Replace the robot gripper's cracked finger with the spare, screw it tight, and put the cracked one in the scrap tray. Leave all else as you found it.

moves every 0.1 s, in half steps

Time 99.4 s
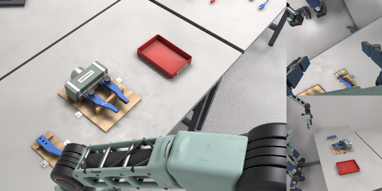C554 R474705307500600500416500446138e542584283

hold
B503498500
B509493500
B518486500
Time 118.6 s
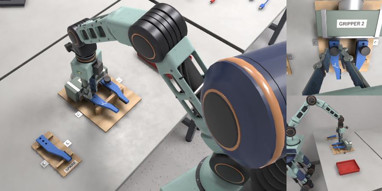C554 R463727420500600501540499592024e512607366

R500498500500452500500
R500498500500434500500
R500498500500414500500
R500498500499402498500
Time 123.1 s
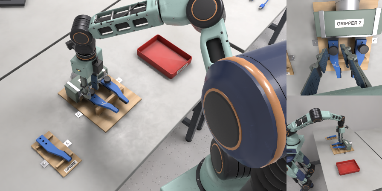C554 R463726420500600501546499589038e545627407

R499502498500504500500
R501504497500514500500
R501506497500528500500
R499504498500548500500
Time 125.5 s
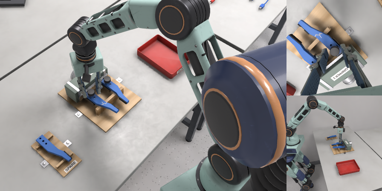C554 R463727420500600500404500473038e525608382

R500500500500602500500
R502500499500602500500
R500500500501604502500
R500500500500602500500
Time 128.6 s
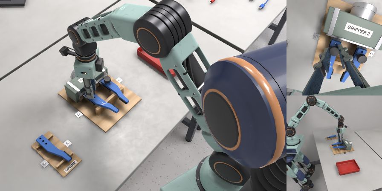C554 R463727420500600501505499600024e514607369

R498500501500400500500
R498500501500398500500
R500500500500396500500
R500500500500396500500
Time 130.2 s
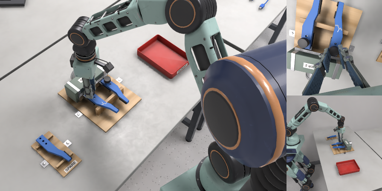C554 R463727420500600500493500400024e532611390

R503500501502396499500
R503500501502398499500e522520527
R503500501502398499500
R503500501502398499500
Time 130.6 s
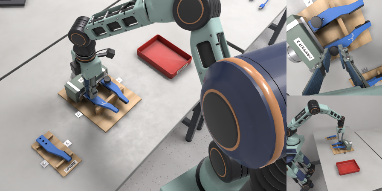C554 R463727420500600500566500425024e536615396

R503500501502396499500
R503500501500396500500
R503500501500398500500
R503500501502396499500
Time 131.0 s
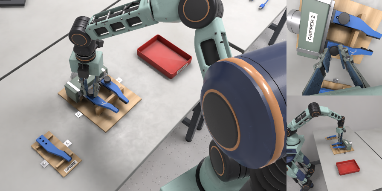C554 R463727420500600500600500493024e540619400

R503500501500398500500e519526526
R501502502500398500500
R501500502500404500500
R501500502500414500500
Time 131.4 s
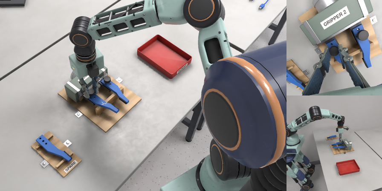C554 R463727420500600501577500564024e544624405

R501498502500432500500
R501494502500452500500
R501492502502472499500
hold
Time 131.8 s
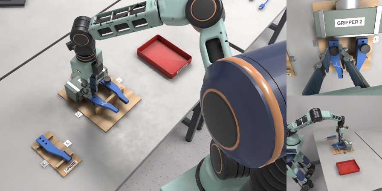C554 R463727420500600501547500588024e545627407

hold
R499492503500502500515
R501492502500502500514
Re501502502
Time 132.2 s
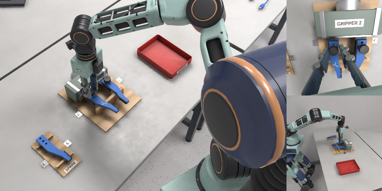C554 R463726420499600500547500588036e546626407

R499500498502500499500
R497502499502502499500
R499504498500514500500
R499506498500528500500
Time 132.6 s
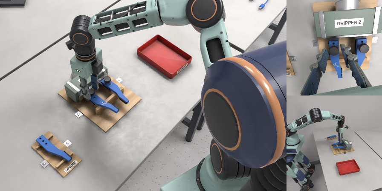C554 R463726420500600501550499586038e545627407

R500504500500548500500
R499502498500568500500
R500500500500586500500
R500498500500596500500e490480483
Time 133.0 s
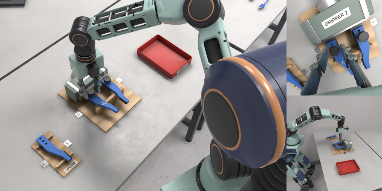C554 R463727420500600501585499553038e543623404

R498498501501602502500
R498500501499602503500
R500500500498602501500
R500500500500604500500
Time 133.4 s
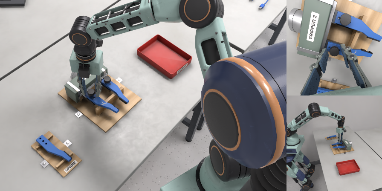C554 R463727420500600500598500478038e540618400

R499500498500602500500
R499500498500604500500
R501500502500604500500e483484479
R501500502500604500500
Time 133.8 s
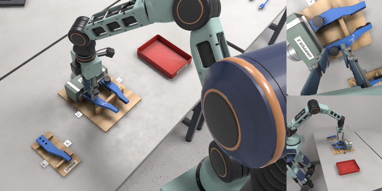C554 R463727420500600500554500416038e535614394

R502500499500604500500
R499500498500604500500
R500500500500602500500
R501500502500602500500
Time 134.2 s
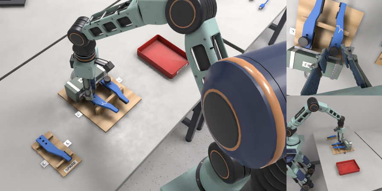C554 R463727420500600500479500402038e531610389

R500500500501604502500
R499500498500604500500e484492481
R500500500500604500500
R499500503500602500500
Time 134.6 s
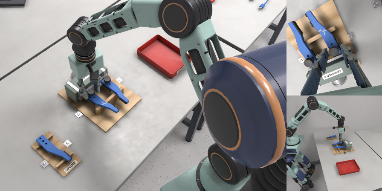C554 R463727420500600500416500447038e527608384

R500500500500602500500
R500500500501604502500
R500500500501602502500
R499500498500602500500
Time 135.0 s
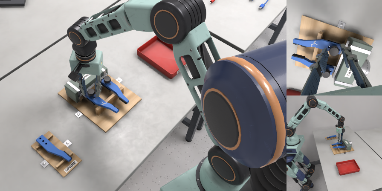C554 R463727420499600500402499522038e522607378

R499500498500602500500
R500500500500602500500
R502500499500604500500
R500500500500602500500e484500481
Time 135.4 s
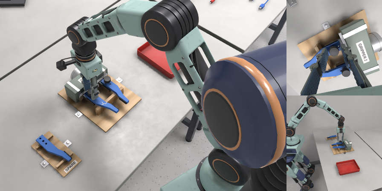C554 R463727420500600500446499584038e517607373

R500500500500602500500
R501500502500602500500
R500500500500590500500
R500500500500576500500
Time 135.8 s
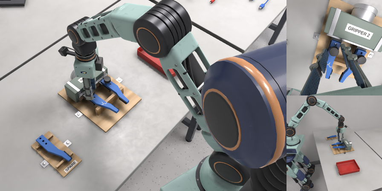C554 R463727420500600500517500599038e514607368

R502500499500556500500
R500500500502538499500
R500500500502520499500
hold
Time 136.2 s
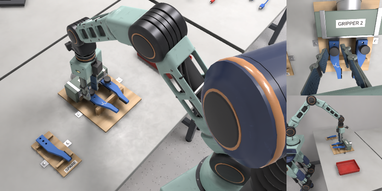C554 R463727420500600501547499588038e511607366

R500500500
hold
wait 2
R500500500500500500477
hold
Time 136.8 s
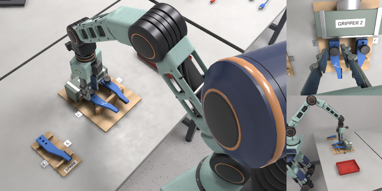C554 R463727420500600501547499588038e511607366

hold
hold
hold
hold
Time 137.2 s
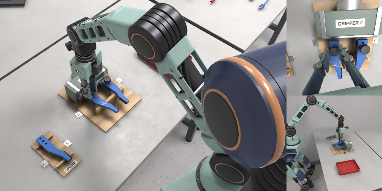C554 R463727420500600501547499588024e511607366

R500500500500492500500
R500500500500480500500
R500500500500462500500
R500500500500442500500
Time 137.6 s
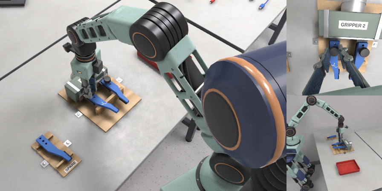C554 R463727420500600501533499595024e512607367

R500500500500422500500
R500500500500408500500
R500500500500400500500e525498528
R500500500500398500500
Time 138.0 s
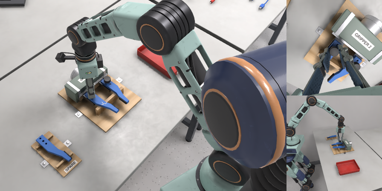C554 R463727420500600501467499594024e516606371

R500500500500398500500
R500500500500398500500
R500500500500398500500
R500500500500396500500
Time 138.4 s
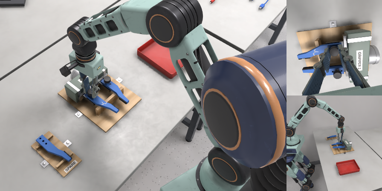C554 R463727420499600500410499544024e521607376

R501500502500396500500
R501502502500396500500
R501502502502396499500e522508527
R501502502502398499500
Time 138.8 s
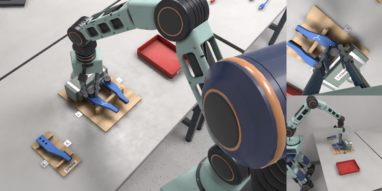C554 R463727420499600500405499467024e525608382

R501502502500398500500
R500502500499396498500
R500502500501398497500
R500502500502398499500
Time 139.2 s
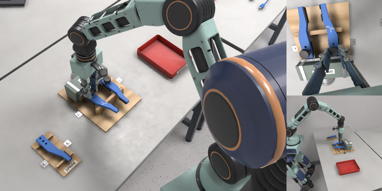C554 R463727420500600500456500410024e530610387

R500502500500398500500
R500502500502396499500e521516530
R499502498502396499500
R499502498500396500500
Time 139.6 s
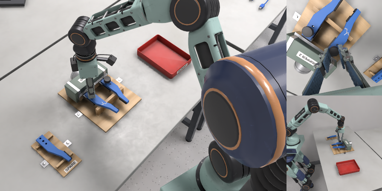C554 R463727420500600500532500405024e534613393

R499502498500396500500
R499502498500396500500
R499502498500396500500
R499502498500396500500
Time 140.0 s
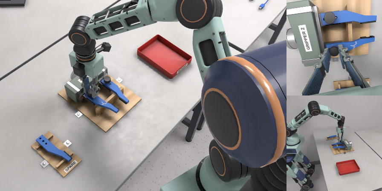C554 R463727420500600500589500455024e538617398

R499502498500396500500e519526526
R499502498500398500500
R499502498500396500500
R500502500500396500500
